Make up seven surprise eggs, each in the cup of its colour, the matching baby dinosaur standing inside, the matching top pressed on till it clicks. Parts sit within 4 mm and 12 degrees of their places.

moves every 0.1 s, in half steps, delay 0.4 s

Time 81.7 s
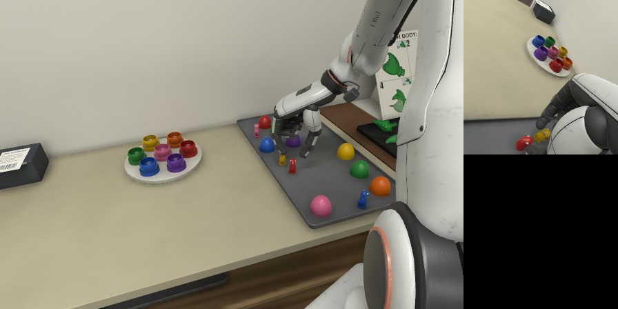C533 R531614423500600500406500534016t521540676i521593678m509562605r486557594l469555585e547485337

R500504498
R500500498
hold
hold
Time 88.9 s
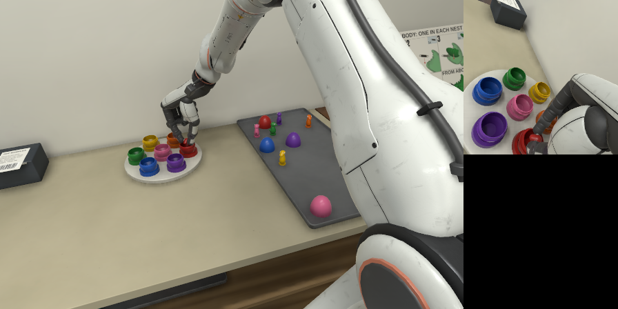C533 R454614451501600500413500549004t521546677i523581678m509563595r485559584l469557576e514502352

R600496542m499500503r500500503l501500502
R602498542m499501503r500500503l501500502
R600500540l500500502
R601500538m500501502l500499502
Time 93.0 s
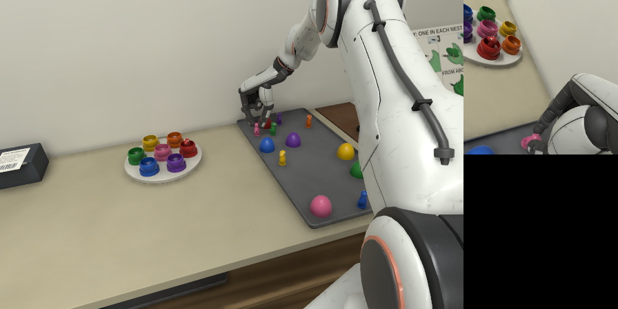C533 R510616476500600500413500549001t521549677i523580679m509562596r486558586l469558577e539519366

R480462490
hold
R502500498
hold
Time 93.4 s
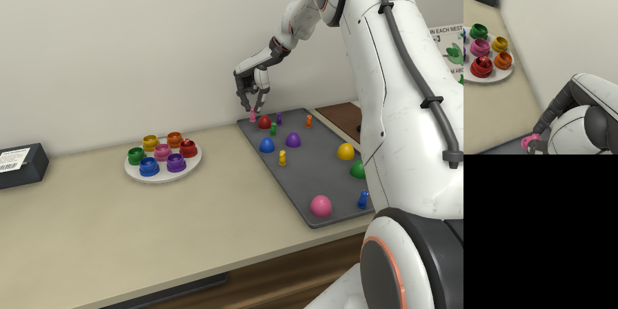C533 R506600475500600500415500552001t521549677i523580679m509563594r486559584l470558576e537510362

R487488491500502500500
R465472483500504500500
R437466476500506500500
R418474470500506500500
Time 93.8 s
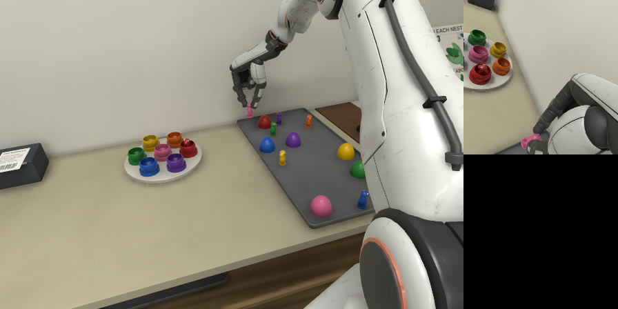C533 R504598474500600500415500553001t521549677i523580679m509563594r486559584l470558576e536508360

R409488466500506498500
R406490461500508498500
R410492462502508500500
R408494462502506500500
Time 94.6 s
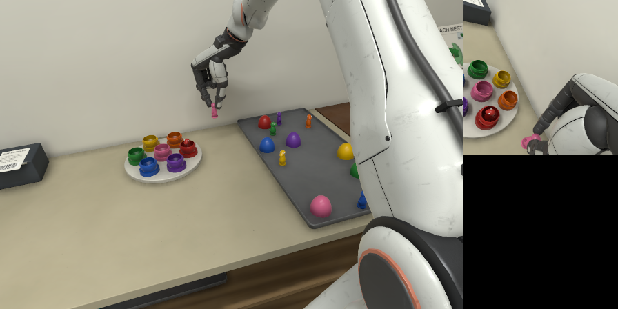C533 R475592463500600500421500561001t521549677i523580679m509563594r486559584l470558576e524497350

R411520465500506502500
R417536466500508500500
R432554471502506500500
R460570484502506500500
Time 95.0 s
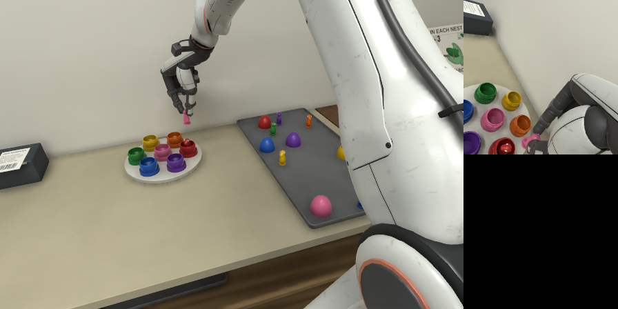C533 R454593455501600500424501565001t521549677i523580679m509563594r486559584l470558576e516494345

R485572495
R496560497
R502538498
R502520500
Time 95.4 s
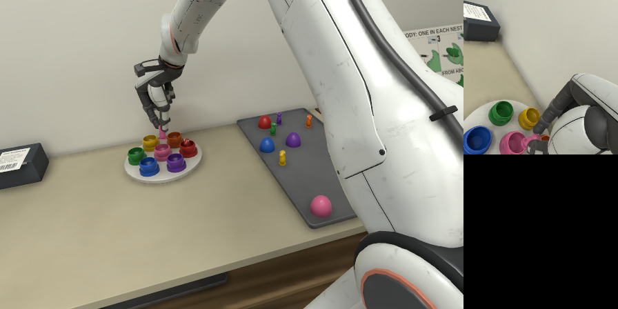C533 R437602448501600500428501569001t521549677i523580679m509563594r486559584l470558576e508496344

R502508500
hold
R502502498
hold
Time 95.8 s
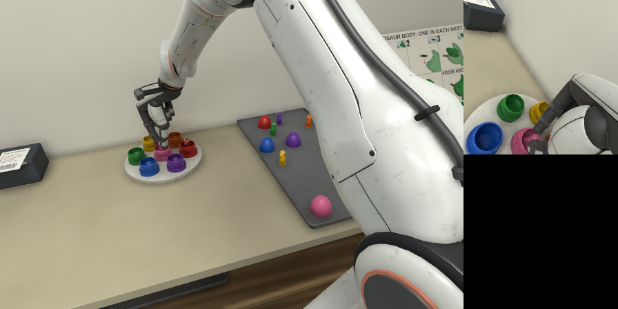C533 R436614448501600499428501570001t521549677i523580679m509563594r486559584l470558576e505501347

hold
R502500498t501504499i500497499
Rt501500500i500499500
Rt500499500i500501500
R502498498t500498500i500502500
R502496498t500498500i500503500
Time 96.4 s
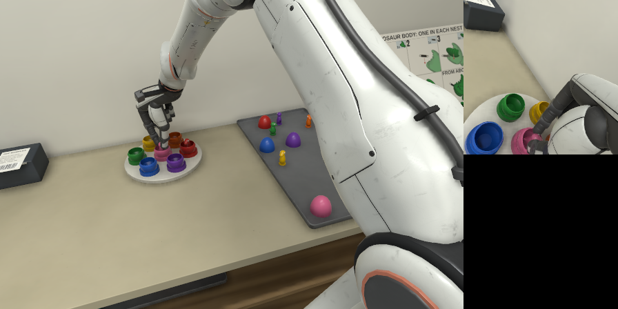C533 R436615448501600500428501570001t521549677i523580679m509563594r486559584l470558576e505501347

R505490497t500498500i499504500
R515476495t500493500i498510500m500500503r500499503l500499502
R532464492t500493500i499511500m500499508r500498507l501497504
R563470488t500496500i499508500l501497504
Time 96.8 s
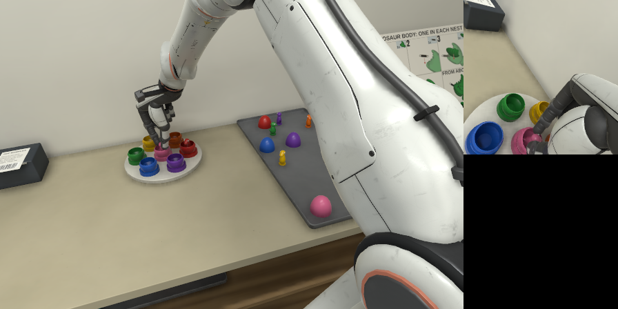C533 R436615448501600500428501570004t521546677i523582679m509563594r486559584l470558576e505501347

R589482484m500499505r500499506l501498504
R605490484m500500503
R603494485m500500503l500500502
R605498484498500500500r499500501l500501502
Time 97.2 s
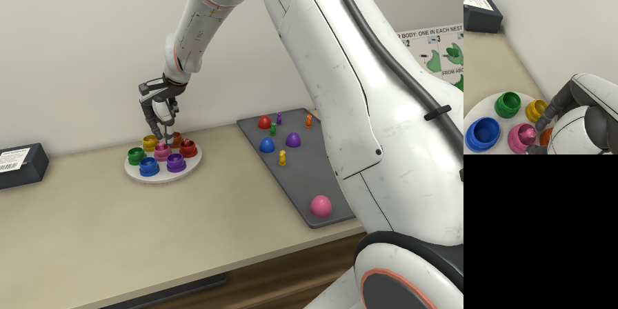C533 R441609447500600500429500570016t521540677i522592678m509562600r486557589l470555579e507497345

R605500484
R605500484
R603500481
R606500480l500500501
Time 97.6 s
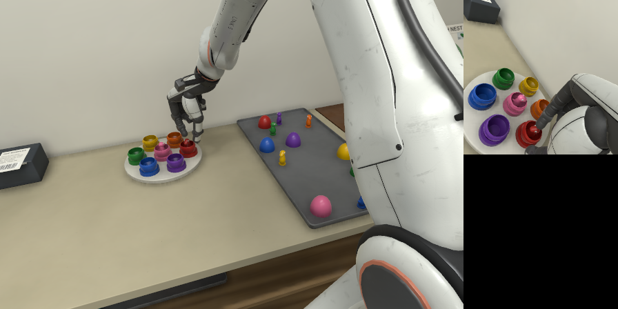C533 R463608444500600501429499570017t521540677i521594679m509561604r486557593l470554583e517490341

R605498482
R607496482
R605496482
R606500480
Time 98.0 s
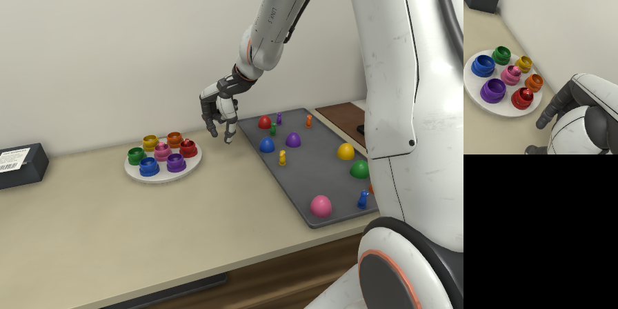C533 R485607441499600501429499570017t521540677i521594679m509561605r486557594l470555584e526485337

R600508478
R590518479
R570520485
R540514491
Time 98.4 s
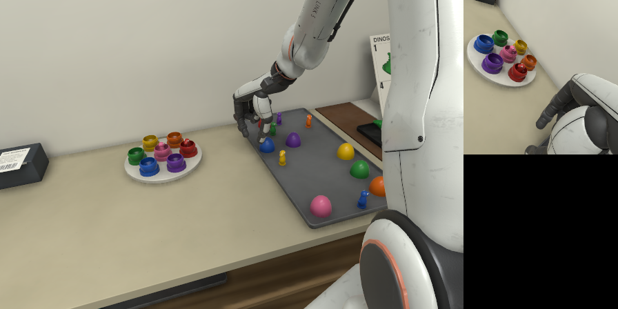C533 R508607437499600501429499570017t521540677i521594679m509561605r486557594l469555585e535482334

hold
hold
hold
R500512500
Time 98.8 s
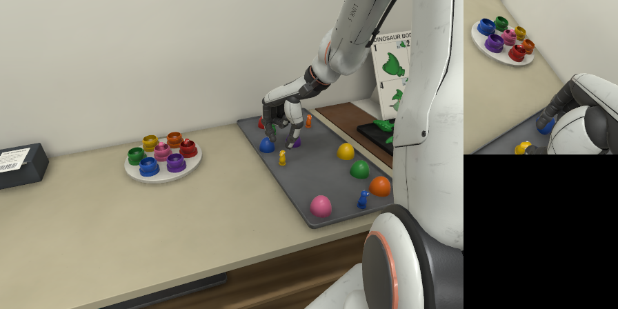C533 R526610434499600501429499570017t521540677i521594679m509561605r486557594l469555585e542482333

R500526500
R498530500
R498526500
R498520498
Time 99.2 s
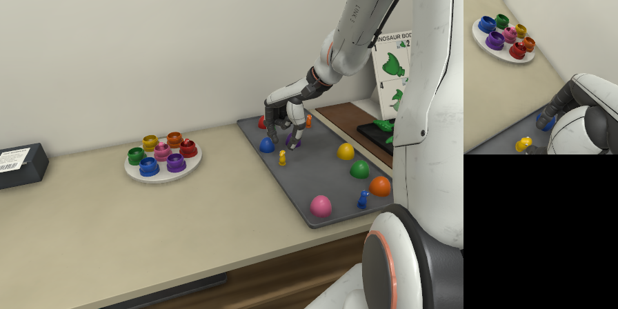C533 R526611434500600500429500570017t521540677i521594679m509561605r486557594l469555585e543482334

R500514498
hold
R500500498
hold
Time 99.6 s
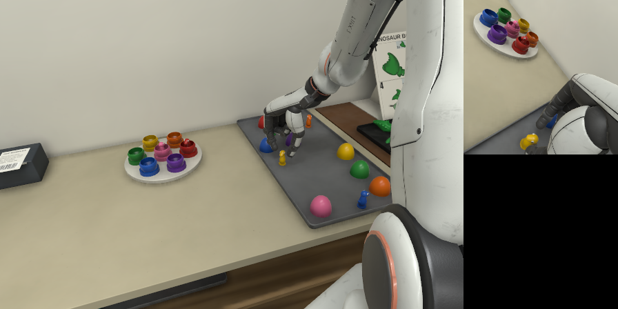C533 R526618434500600499429501570017t521540677i521594679m509561605r486557594l469555585e543484337

hold
Rt500506500i500493500
hold
Rt500506500i501492500
Rt500506500i501493500
Rt500505500i501493500
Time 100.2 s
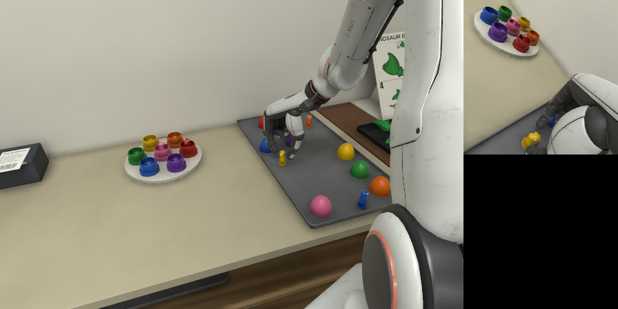C533 R526619434500600500429500570017t521540677i521594679m509561605r486557594l469555585e543485338

Rt500506499i501493499
Rt500503499i500496499
Rt501506498i501494498m500500497r500501497l501501497
Rm500499495r500500496l501501496
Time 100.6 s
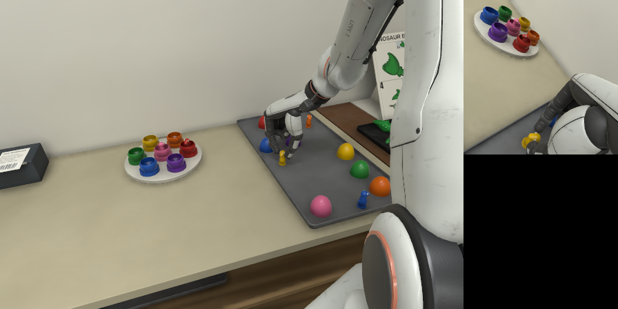C533 R526619434500600500429500570004t521547677i522585679m509561605r486557594l469555585e543485338

Rt501507498i501493498m500500495r500500496
Rm500500495r500500496l501501496
hold
Rm500500496r500501496l500501497
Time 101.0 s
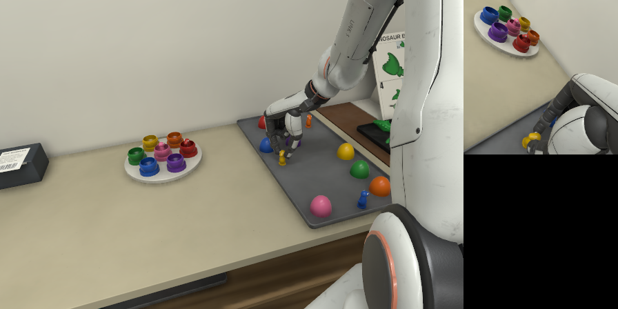C533 R526619434500600500429500570001t521549677i522582679m509561604r486557593l469555584e543485338

R500494498
R500486498m500501497r500501498l500501498
R498468498r500502498
R496446499500502500500
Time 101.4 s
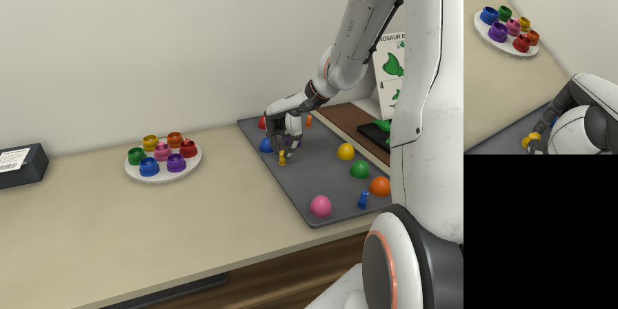C533 R526619434500600500429500570001t521549677i522581679m509561598r486557587l470557579e543485338

R485424505
R469408510500504500500
R468422510
R483460503
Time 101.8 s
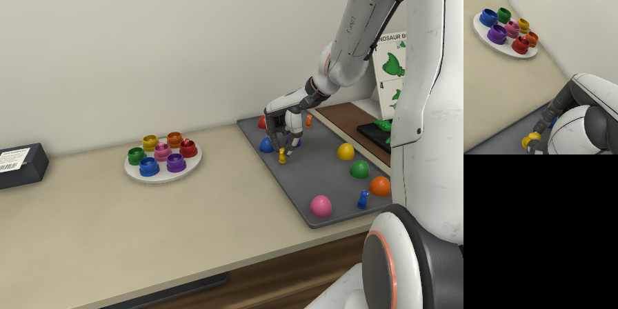C533 R526616434500600500429500570001t521549677i522581679m509563594r486559584l469558576e543484336

hold
hold
hold
R472488509500502500500
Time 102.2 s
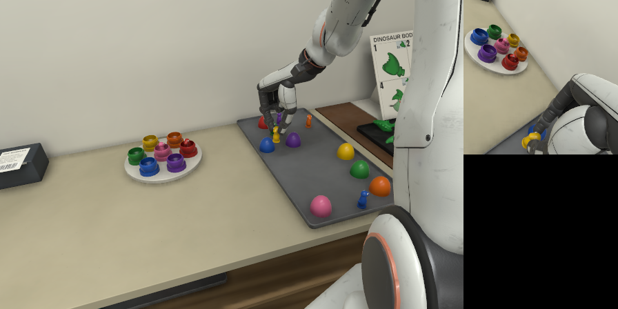C533 R521599436500600500430500572001t521549677i523581679m509563594r486560584l469558576e540479328

R440480517
R416482523500504500500
R408490525
R401494528502504500500
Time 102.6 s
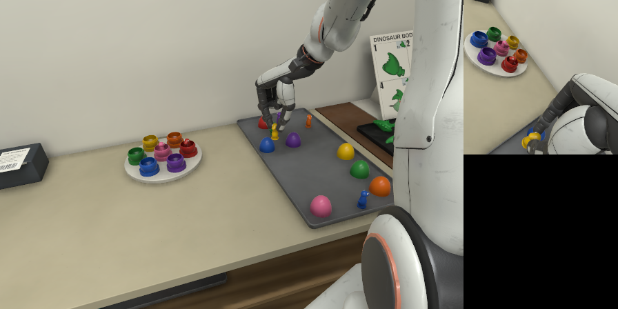C533 R520598436500600500430500572001t521549677i523581679m509563594r486560584l469558576e540479328

R399496527502504500500
R401498526502504500500
R401496526502504500500
R402496524502504500500
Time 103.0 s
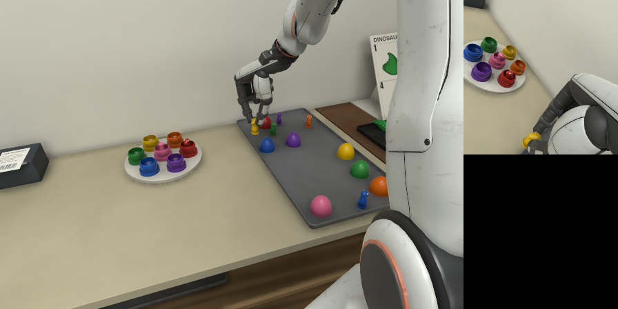C533 R504595441500600499432501573001t521549677i523581679m509563594r486560584l469558576e534480330

R401496526504504503500
R404498524504504503500
R404498524502504500500
R403498526502504500500
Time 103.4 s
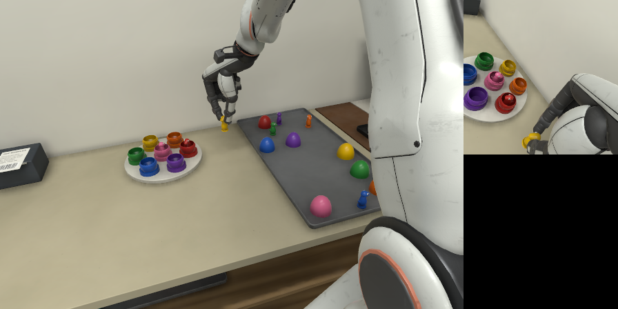C533 R482595447501600498435502576001t521549677i523581679m509563594r486560584l469558576e526484335

R401498528504504503500
R403500526504504503500
R402506524504504501500
R404516524502504500500
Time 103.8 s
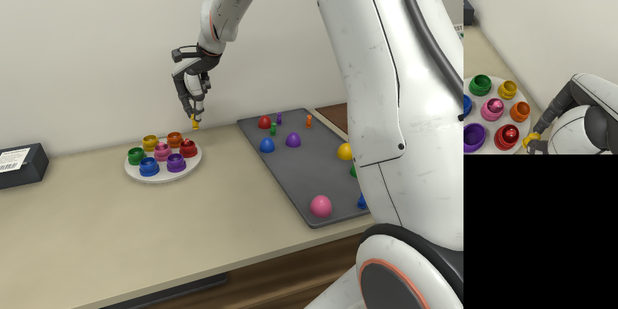C533 R461595452501600498437502578001t521549677i523581679m509563594r486560584l469558576e517490341

R410530525502504502500
R435554520504504503500
R459572511
R483568505
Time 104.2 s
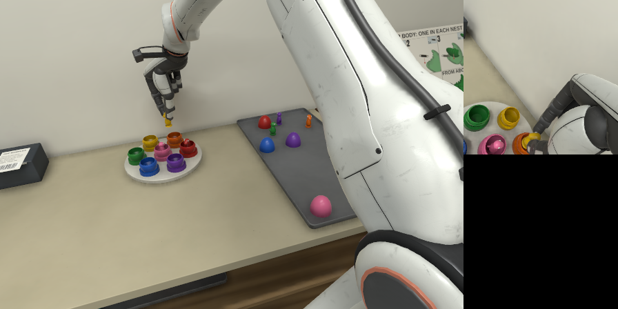C533 R439596458501600499439502580001t521549677i523581679m509563594r486560584l469558576e506499347

R496552501
R504532499
R504516499
hold
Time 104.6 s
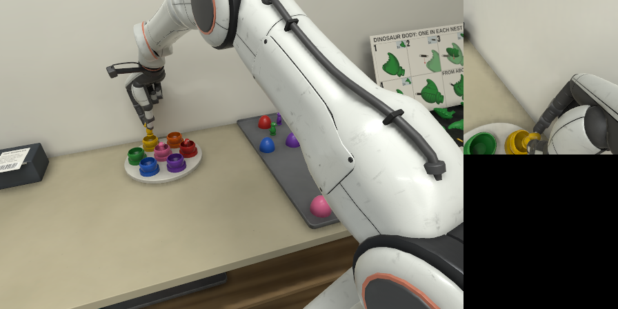C533 R424607462501600498441502581001t521549677i523581679m509563594r486560584l469558576e497514353

hold
R503502496t500505499i501496499
R503500496t500502500i500499500
Rt500499500i500501500
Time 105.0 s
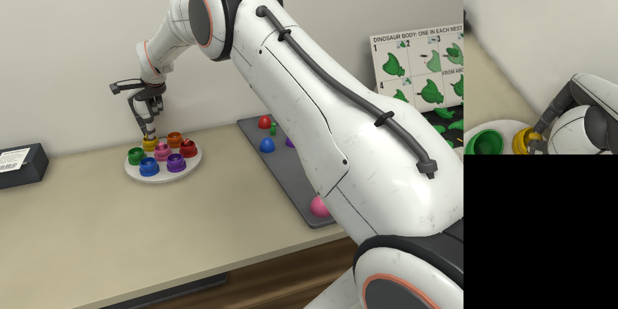C533 R423615463500600500441500581001t521549677i523581679m509563594r486560584l469558576e496516354

R502498498t500499500i500501500
R502494498t500498500i499502500
R506490499500502500500t500498500i499503500
R520480502t500495499i499507499m500500502r500499502l500499501
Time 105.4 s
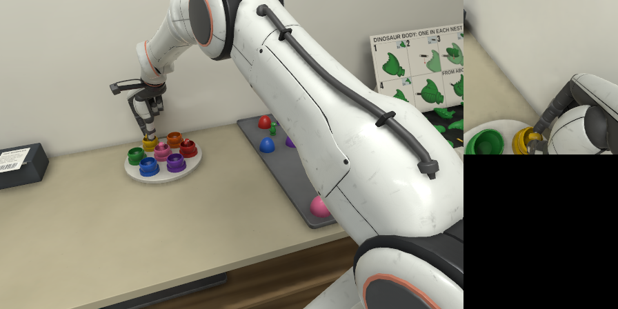C533 R423615462500600500441500581002t521548677i523581679m509563594r486560584l469558576e496516354

R538472505500502500500t500491499i499511499m500500503r500499503l501498504
R565476510500502500500t500494500i499509500m499502505r500501505l501498505
R589490513500504500500m499501505r500501505l501499506
R601496515500506500500i500501500r500500503l501499503
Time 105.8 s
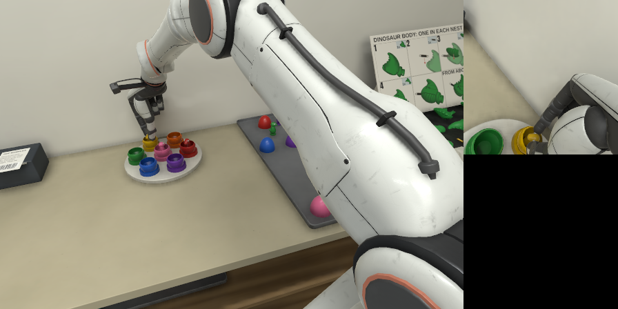C533 R424614462500600500442500581006t521546677i522584679m509563594r486559584l469558576e497516354

R603494514498506500500t500501500m500500503r499499502l500500503
R602496511498504500500m500500503r500499502
R602498511500504500500r500499502
R600498511500506500500m500499502r500499502
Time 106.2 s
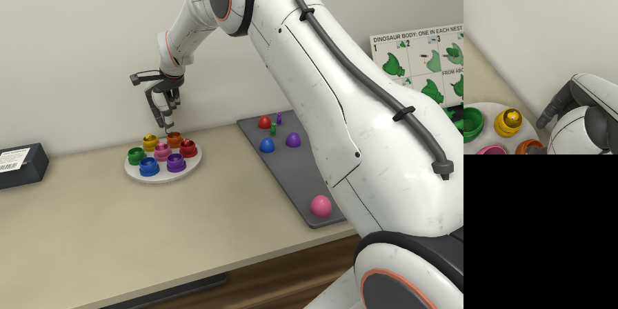C533 R440610465500600500444500583019t521539677i521594678m509564600r486559590l470556582e503509353

R602498511498506498500m500499502
R600500511498504498500
R602500511498504498500m500499501
R606498512500506500500m500500501
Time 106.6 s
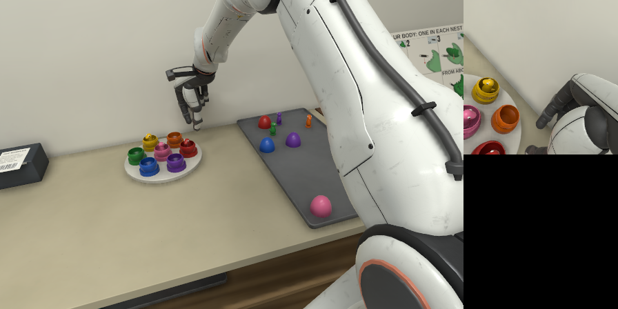C533 R462610468500600500447499585018t521540677i522594678m509563603r486558592l469556584e513503353

R603496514500506500500
R601496515
R599498515498504500500
R599500513500506498500
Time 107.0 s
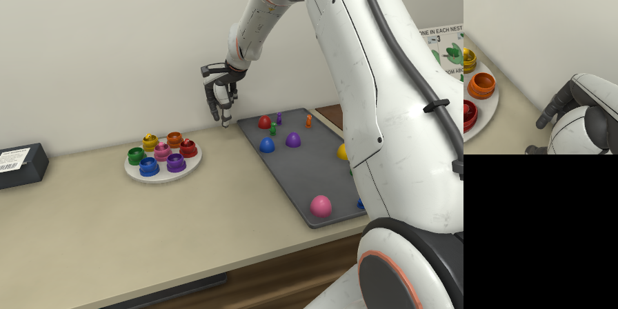C533 R484610472500600500450500587017t521540677i522594678m509562605r486557593l469556584e522501353

R597500513500506498500
R590502511500504500500
R574508508500504500500
R544506504
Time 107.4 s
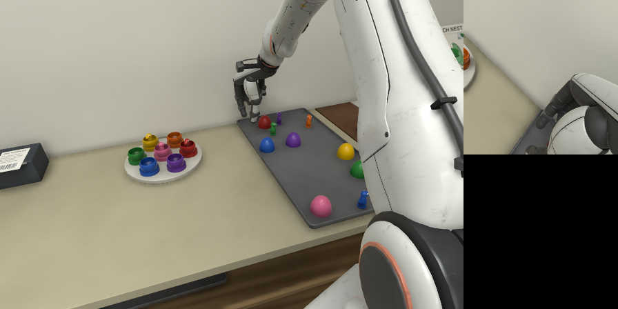C533 R507610475500600499454500589017t521540677i522594678m509562605r486557593l469556584e531501355

hold
R498498498
hold
hold
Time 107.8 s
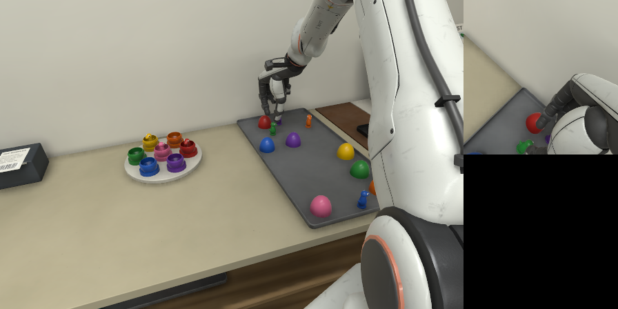C533 R525611478500600500457500590017t521540677i522594678m509562605r486557593l469556584e539503356

R496510497
R494522497
R494528497
R496524497
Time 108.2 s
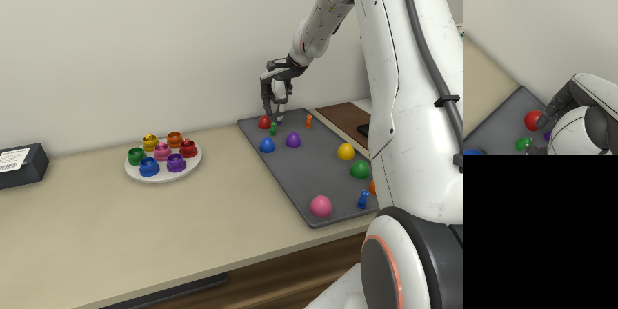C533 R525611478500600500457500590017t521540677i522594678m509562605r486557593l469556584e540503357

R497518495
R499512496
hold
hold
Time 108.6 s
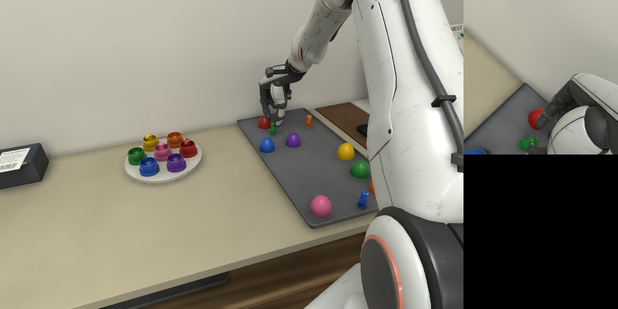C533 R524616478500600500457500590017t521540677i522594678m509562605r486557593l469556584e539505358

hold
hold
Rt501503500i500497500
Rt500505500i500495500
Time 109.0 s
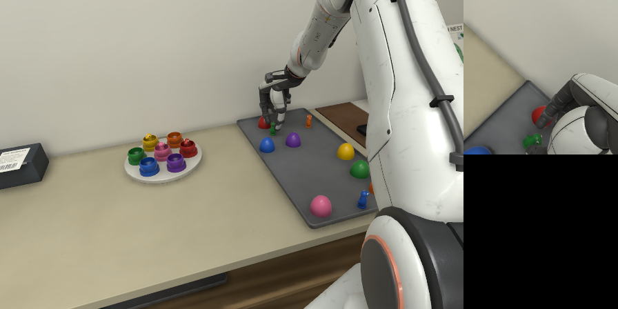C533 R524619478500600500457500590017t521540677i522594678m509562605r486557593l469556584e539506359

Rt500505500i500495500
Rt500505500i500495500
Rt500504500i500495500
Rt500504500i500495500
Rt500505500i501494500
Rt500505500i501494500
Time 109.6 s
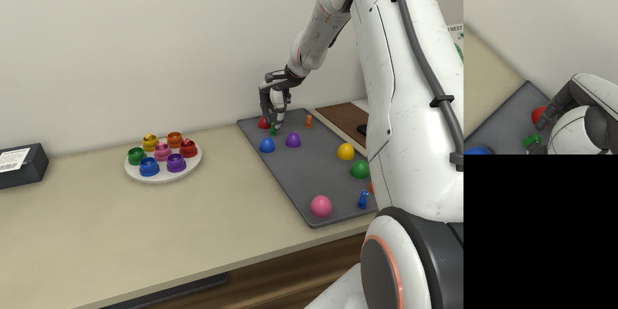C533 R524619478500600500457500590010t521544677i522590678m509562605r486557593l469556584e539506359

Rt500501500i500498500
Rt500504498i500496498m500500498r500500499l501500499
Rt501505498i501495498m500499495r500500496l501500496
Rt501508498i501494498
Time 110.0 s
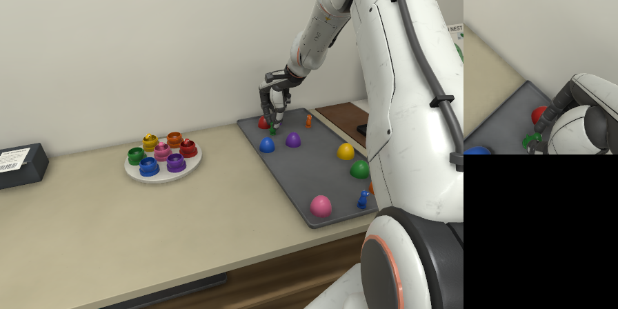C533 R524619478500600500457500590002t521549677i522584679m509562605r486557593l469556584e539506359

Rm500500495r500500496l501501496
Rt500507499m500500495r500500496l501501496
Rr500501496l500501497
Rm500501496r500501497l500501497
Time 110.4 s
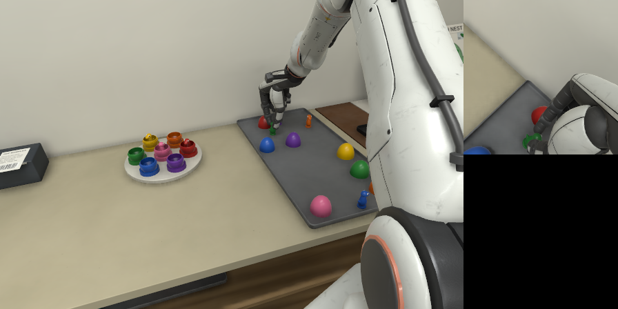C533 R524619478500600500457500590001t521549677i523582678m509562603r486557592l470556583e539506359

R498490498
R498478498r500501499
R498456498
R495436495
